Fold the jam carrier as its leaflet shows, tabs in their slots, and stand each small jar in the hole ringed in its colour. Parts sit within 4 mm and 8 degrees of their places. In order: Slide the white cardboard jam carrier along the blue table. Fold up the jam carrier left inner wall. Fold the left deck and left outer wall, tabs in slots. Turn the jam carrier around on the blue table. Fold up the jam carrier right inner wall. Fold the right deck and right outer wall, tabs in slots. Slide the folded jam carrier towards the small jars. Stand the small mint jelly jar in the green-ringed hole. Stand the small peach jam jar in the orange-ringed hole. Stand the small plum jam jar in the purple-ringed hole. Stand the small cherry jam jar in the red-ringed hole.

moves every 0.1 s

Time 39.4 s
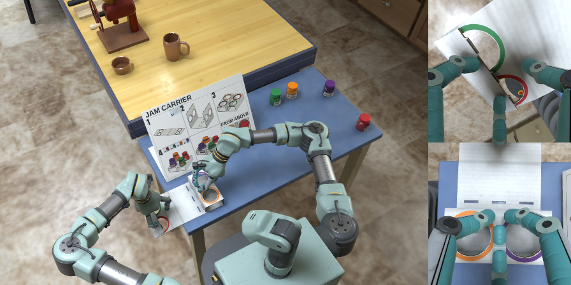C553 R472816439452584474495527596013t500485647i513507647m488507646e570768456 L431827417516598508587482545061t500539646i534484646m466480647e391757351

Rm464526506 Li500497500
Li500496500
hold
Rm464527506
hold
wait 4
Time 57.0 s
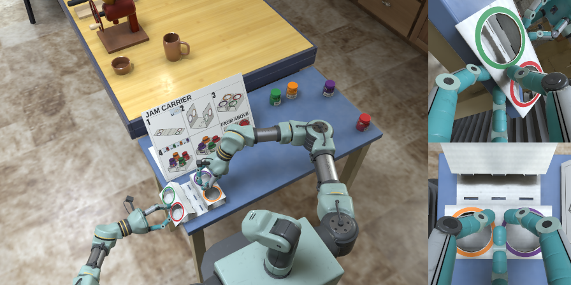C553 R475816441452584474495527596014t500485647i513507647m487507646e574767456 L440829422587512548510401506022t500519647i516490647m484490647e392797328

L503492502497500507500t500498499
Rm469520508 L504490503495500510500m500505499
L506488503494500511500t500497499i500505499
L507487504
Rm469520507 L509487505497500506500
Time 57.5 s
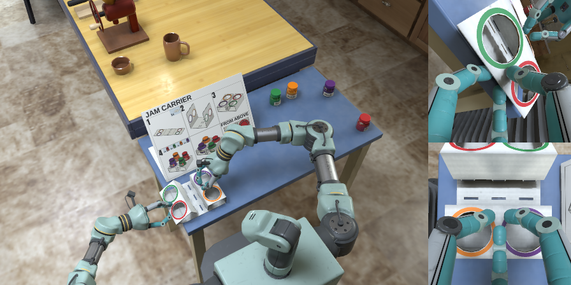C553 R475815441452584474495526596014t500485647i513507647m487507646e574767456 L441826423585525547522403512021t500519647i515490647m484490647e390791328

L510489505m501505499
L512490506498500504500i501505499
L512491506497500507500t500498499m501506499
L513491506495500510500
L512491506494501511500e496475514
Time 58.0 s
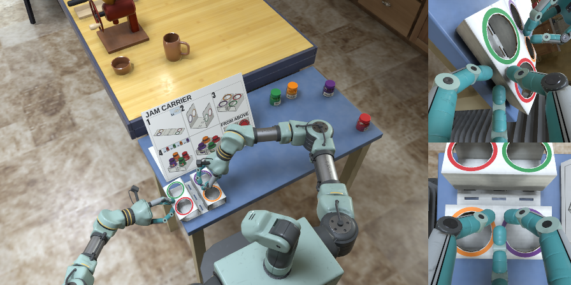C553 R475815441452584474495526596014t500485647i513507647m487508646e574767456 L444823424582535546530406517021t500519647i516491646m484490646e388786329

L511493505495500510500
L508495504496500507500
L506496502498500504500i500505499m500507499
hold
L504498501
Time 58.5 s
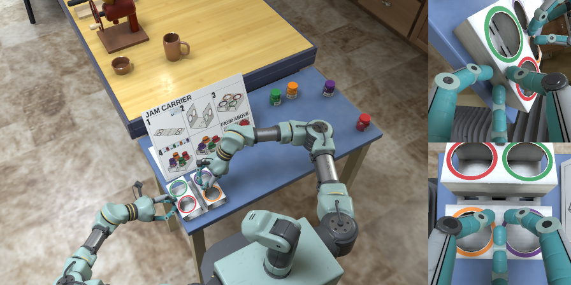C553 R475816441452584474495526596014t500485647i513507647m487508646e574767456 L445822425579543544538410521021t500518646i516491646m484490647e387779332

Lt500498499m500508498
hold
Li500504500
L504499501500501500500m499507499
L505499502499501502500m499507499
Rm469519507 L506500503498501503500
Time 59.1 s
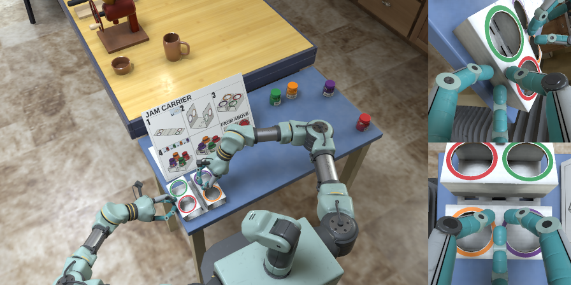C553 R475816441452584474495526596014t500485647i513507647m487508646e574767456 L445822425579544543538410521020t500518646i516492646m484492646e387779333

L506501504498501504500t500498500i500503500
L506501504497501505500
L506501504496501507500t500498500i500501500m500505500
L506500503496501507500m500504500
Lt500497499m500503500
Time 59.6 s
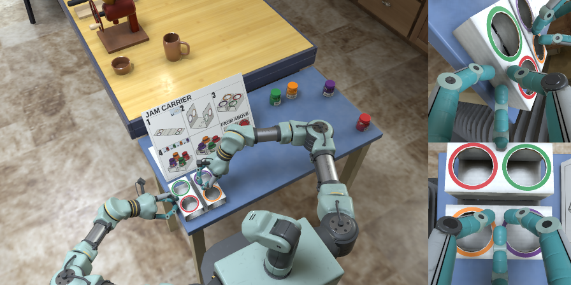C553 R475815441452584475495526596014t500485647i513507647m487508646e574767456 L446822426576551540545414524020t500519647i515494646m484494646e387775336

Li501499501m500502500
hold
Li501498500m500501500
Rm468518507 Lt500496498i501498500
Lm500501500
L503502502499500502500m500500501
hold
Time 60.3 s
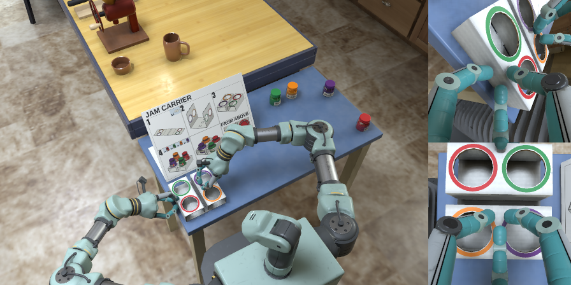C553 R475815441452584475495526596014t500485647i513507647m487508646e574767456 L446822426575553539547415525020t500518647i516491646m484493646e387774337

L503502502498500503500
L504502502499499503500m500499500
L504502502499499503500
hold
Lm500500501
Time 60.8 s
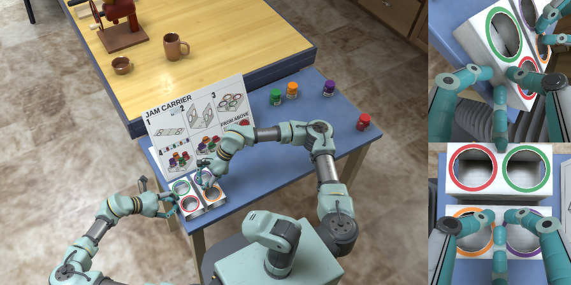C553 R475815441452584475495526596014t500485647i513507647m487508647e574767456 L447822426573557539550417526020t500518646i516491646m484491646e387772337

Lm500500501
hold
Lm500500501
L503503501499500501500t500498500
Rm468518507 L504503502499500502500
L504502502498500503500i500499501m499500501
L505502502498500504500
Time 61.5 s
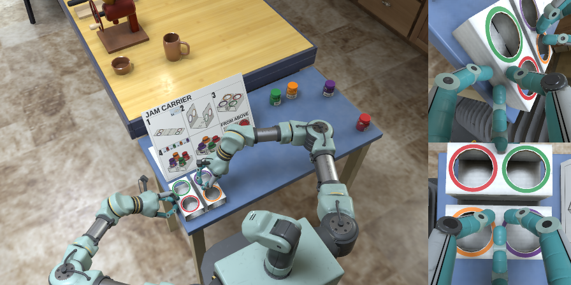C553 R475815441452584475495526596014t500485647i513507647m487508647e574767456 L447822426572558538551418527020t500518647i516491646m485491647e387771338

L505502502498500504500
hold
Li500501500
Lt500499500
Rm468517507
Lt500500499
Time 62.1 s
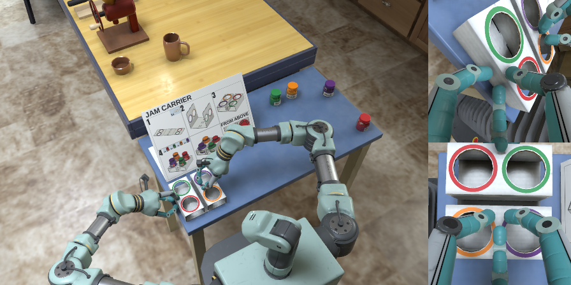C553 R475815441452584475495526596014t500485647i513507647m487508647e574767456 L447821427570561537554421528020t500517646i516490647m485490647e387769339

L503502501t500500499
Rm468517506 L499495498499500501500t500501500m498501500
L492485492498500503500t500505501i505499500m493499500
L482474481495500509500t500516501i513494500m485494500
R504510498 L471465470493500515500t500522501i519489500m481489500
R510509501 L464460463490500519500t500526500i522487500m479486500
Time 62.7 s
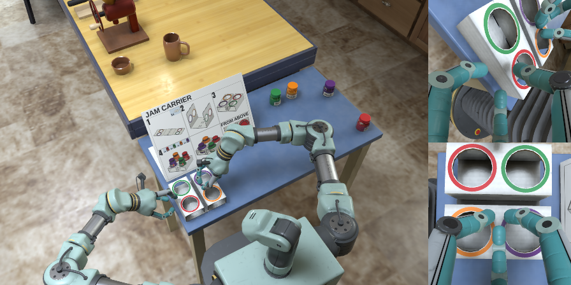C553 R475816442452584474495526596014t500485647i513507647m487507646e574767456 L443816422566567535559426531045t500531647i526486647m473486647e386763335

R519509506 L461458461489500522500t500525500i523486500m479486500
R532508514m468518507 L460457459488500523500
R543508520m467518507 L460457458488500523500e501456475
R551508524 L460456457488500523500e503458475
R554508525m468519507 L459456457488500523500
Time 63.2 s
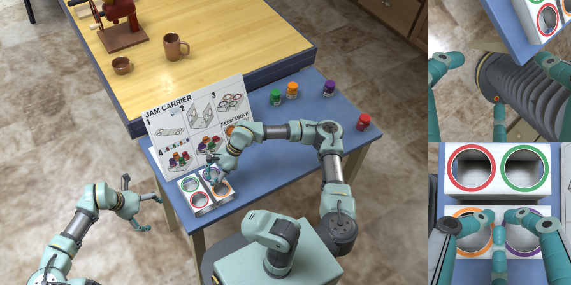C553 R485815447452584474495527596014t500485647i513507647m487507646e584767456 L426800405543587523577451541095t500556647i548472647m452472647e385745323

R556509526 L459457457488500524500
R557509527 L459458458488500524500
R558509528 L459458458487500524500
R559510528 L461459460488500523500
R559510527m468520507 L467464465489500519500
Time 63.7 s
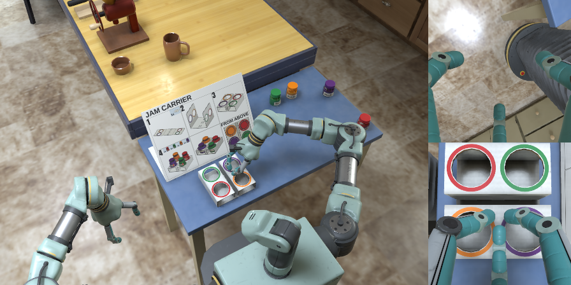C553 R505816458452584474494527596014t500485647i513507647m488507646e601766452 L409784388514599508587484546096t500556647i548472647m452472647e388733314

R559510527m467520507 L475471473491500515500
R558509527 L486482483494500510500
R558508528
R558508528 L499496498
R559507528m465521507
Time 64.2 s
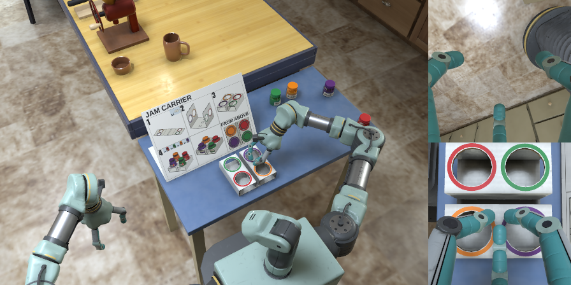C553 R526816469452584474495527596013t500485647i513507647m488507646e614765446 L403777380500600501588499547096t500556647i548472647m452472647e390728311

R559507528
R557506528m464521507
R553503525
R546496521
R533480514
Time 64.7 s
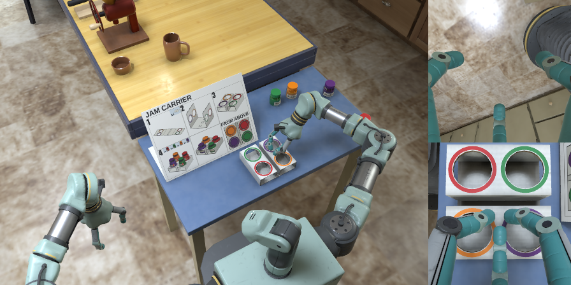C553 R545815480452584474494527596016t500485647i513507647m485509648e621763442 L402777380500600500588500547096t500556647i548472647m452472647e390727311

R519464508500501497500t500496500i504502500m464521503
R508458503503501492500t500487500i511507500m462521497
R501458499506500487500t500480500i518510500m467518491
R497462497510500482500t500475499i522513500m496502494
R497467497511500479500t500473499i524514500m505497497
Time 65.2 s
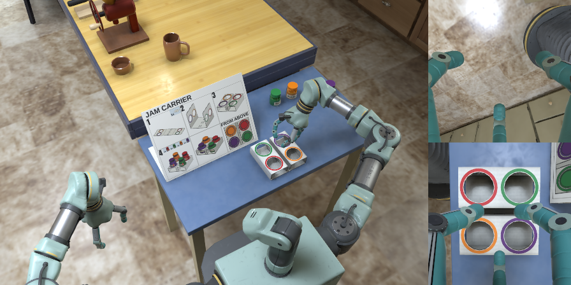C553 R550802482461590479498522597073t500466647i528516647m442533646e620756443 L403777381500600500588500547096t500556647i548472647m452472647e390727311

R497470498512500477500t500478500i520512500m509495500
R498472498512500477500
R498474498511500478500m502499501
R498477497510501480500
R498481497508500484500
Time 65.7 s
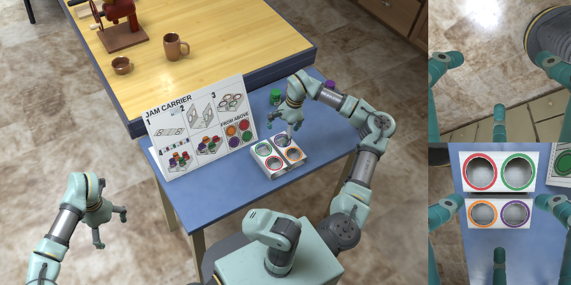C553 R550791482490599494502506600096t500444647i548528647m451528647e613744445 L403777380500600500588500547096t500556647i548472647m452472647e390727311

R499486498506500488500
R500491499504500493500
R500495499502500496500
hold
hold
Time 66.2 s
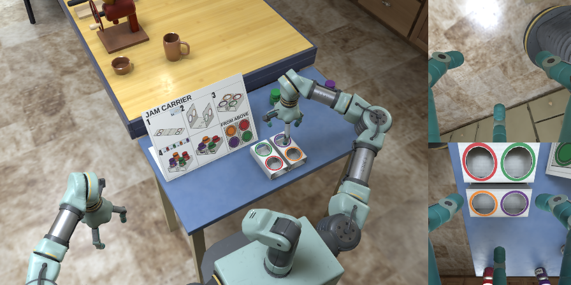C553 R550788482500600500502500600096t500444647i548528647m451528647e610739446 L403777380500600500588500547096t500556647i548472647m452472647e390727311

R501499499
hold
hold
hold
L500499498
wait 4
B500497501
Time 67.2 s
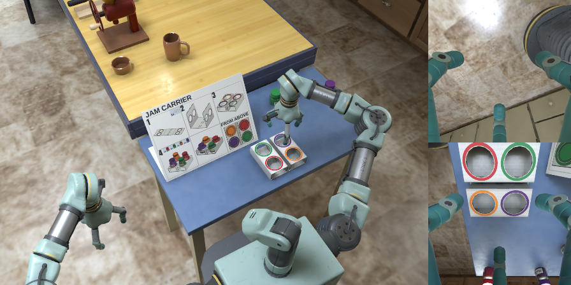C553 R550788482501600500502500600096t500444647i548528647m451528647e610739446 L402777380500600500588500547096t500556647i548472647m452472647e390728311

B502489504
B504477509
B506465513
B507454516
L505497501 B508445519
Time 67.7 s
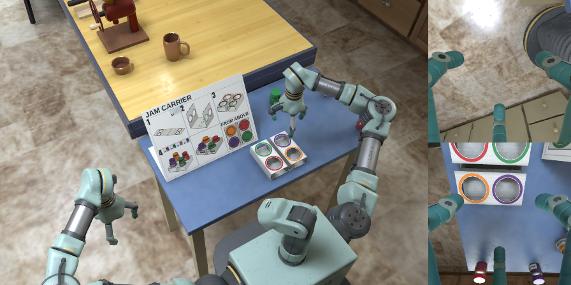C553 R556788492501600500498500600096t500444647i548528647m451528647e617740456 L413777385500600500586500551096t500556647i548472647m452472647e402727315

B510439522
B511434525
B512432526
B511431526
B511433524
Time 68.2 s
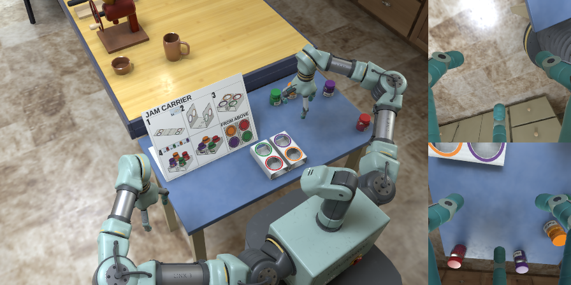C553 R569788515501600500489500599096t500444647i548528647m451528647e632739484 L437777395500600500581500558096t500556647i548472647m452472647e430728324

B510436523
B510442521
B508450518
B506460514
B504471510
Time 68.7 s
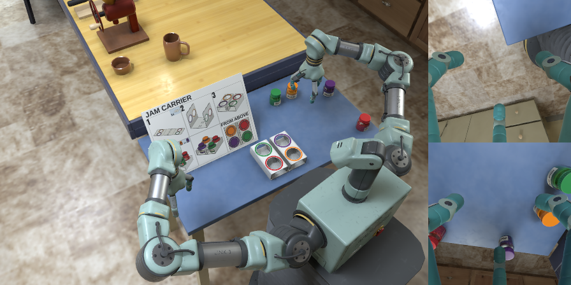C553 R579788534500600500483500599096t500444647i548528647m451528647e644739508 L454777406500600500578500563096t500556647i548472647m452472647e454728334

B503483507
hold
hold
hold
hold
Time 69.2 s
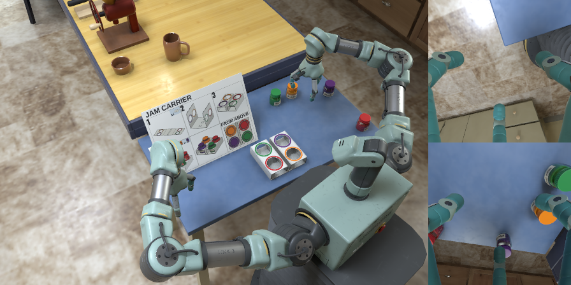C553 R579788535501600500482500598096t500444647i548528647m451528647e645739512 L455777406500600500577500564096t500556647i548472647m452472647e457728335

hold
hold
hold
hold
hold
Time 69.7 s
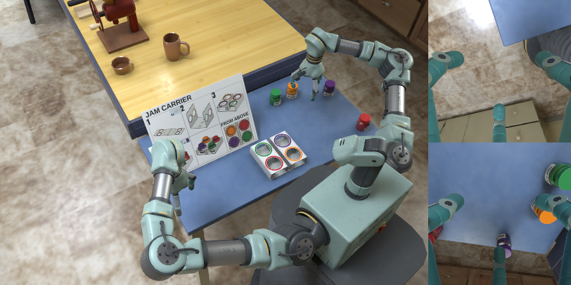C553 R579788535501600500482500598096t500444647i548528647m451528647e645739512 L455777406500600500577500564096t500556647i548472647m452472647e457728336

R494500504500505500500
R486501511500511500500
R473503521500520500500
R462505528500528500500
R455506534500533500500
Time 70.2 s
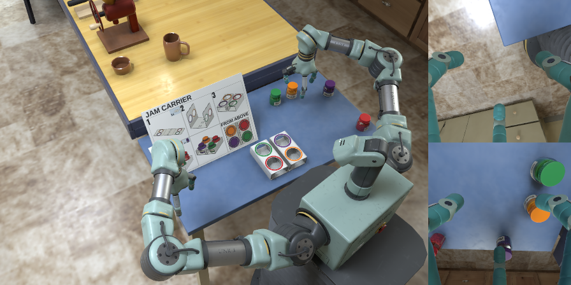C553 R570789542501600500504500600096t500444647i548528647m451528647e637740514 L455777406500600500577500564096t500556647i548472647m452472647e457728336

R452507536501536500500
R453508537501536501500
R456510535501534501500
R466515527501526501500
R478519517501517500500
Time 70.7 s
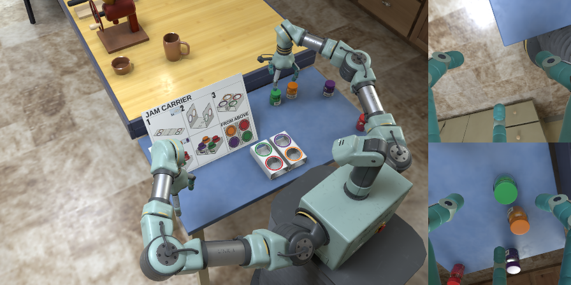C553 R553794555500600499547501588096t500444647i548528647m451528647e612742514 L455777406500600500577500564096t500556647i548472647m452472647e457728336

R490516508
hold
R500503500501501501500
hold
R501499499
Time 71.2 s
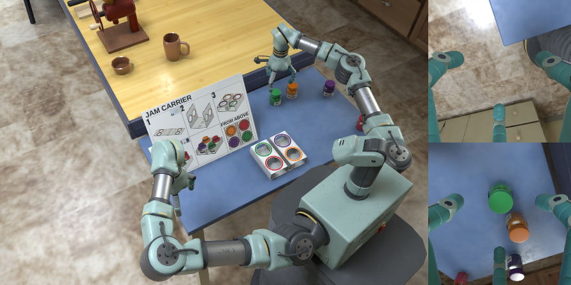C553 R551797556500600500551500586096t500444647i548528647m451528647e608745514 L455777406500600500577500564096t500556647i548472647m452472647e457728336

hold
R502504500t500505500i496498500m504498500
R504512501
R505523502i496498500
R505530503t500501500m502499500
R504533502t500505499i493496499m507496499
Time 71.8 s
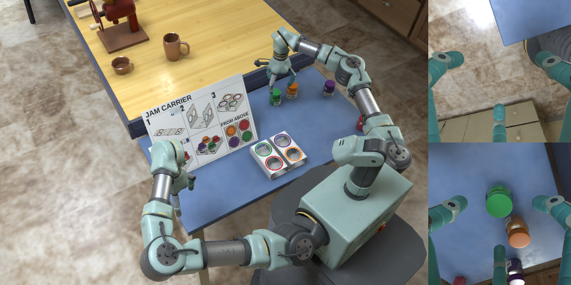C553 R551803557500600500551500586088t500448647i544526647m455526647e609748515 L455777406500600500577500564096t500556647i548472647m452472647e457728336

R503530501t500506500i494496500m506496500
R502525500t500511500i491494500m510494500
R501518499t500503500i496497500m504498500
R500512499t500507499i491495499m509495499
R500507498t500506500i495497500m505497500
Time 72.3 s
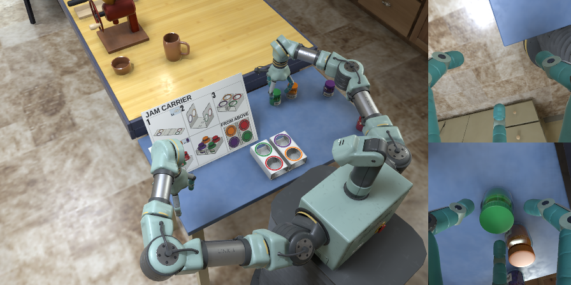C553 R552813557500600500551500586067t500457647i535520646m464521646e609754516 L455777406500600500577500564096t500556647i548472647m452472647e457728336

Rt500512500i490494500m510494500
R501501499t500511500i490495500m510494500
Rt500512500i490494500m510494500
R502501499t500502499i498499499m502499499
R502495499t500504498i495497498m505497498
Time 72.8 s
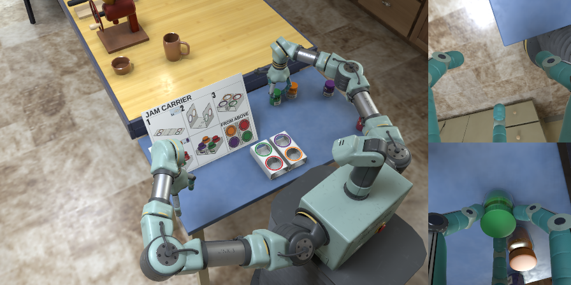C553 R552814557500600500551500586041t500470647i524514646m475515647e609755516 L455777406500600500577500564096t500556647i548472647m452472647e457728336

R502485500t500508496i491495495m511494495
R502469500t500510496i489494495m512493495
R502451499t500511497i489494496m512492495
R502444498
R502447498
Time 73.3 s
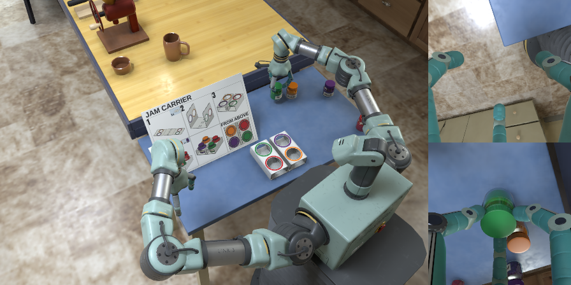C553 R552803558500600500551500586039t500472646i523513645m476514646e609748515 L455777406500600500577500564096t500556647i548472647m452472647e457728336

R502461499
R501477499
hold
hold
hold
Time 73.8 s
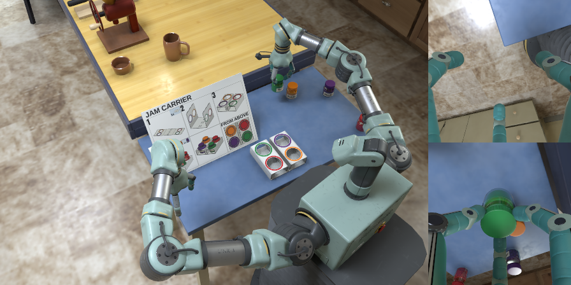C553 R552793558500600500551500586039t500472646i522513645m476514646e608742514 L455777406500600500577500564096t500556647i548472647m452472647e457728336

hold
R498497487500497500500e502504501
R494496474500494500500
R489496455500489500500
R485496441500486500500
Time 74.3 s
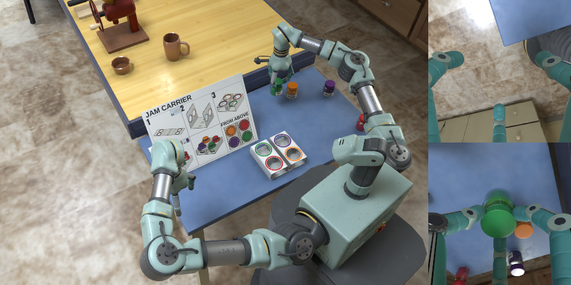C553 R550793549500600500545500589039t500472646i522513645m476514646e610742514 L455777406500600500577500564096t500556647i548472647m452472647e457727336

R482496431500483500500
R480495427500482500500
R480495426500482500500
R481495425499482500500
R482494425499481500500
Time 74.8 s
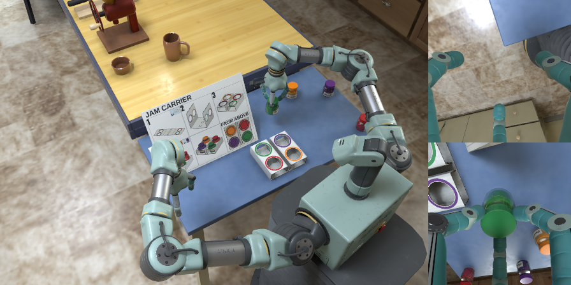C553 R542792521500600501522499598039t500472646i522513645m476514646e613742515 L455777406500600500577500564096t500556647i548472647m452472647e457727336

R482493426499481500500
R482493426499481500500e474500496
R481495427499482500500
R482503431500483500500
R485512439500485500500
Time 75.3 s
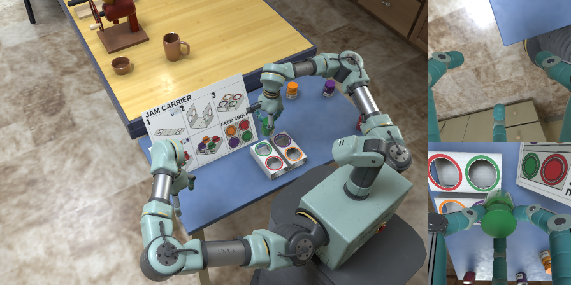C553 R535791492500600501497499600039t500472646i522513645m476514646e604741513 L455777406500600500577500564096t500556647i548472647m452472647e457728336

R490522457
R496527476
R499521491499498500500
hold
R502503499
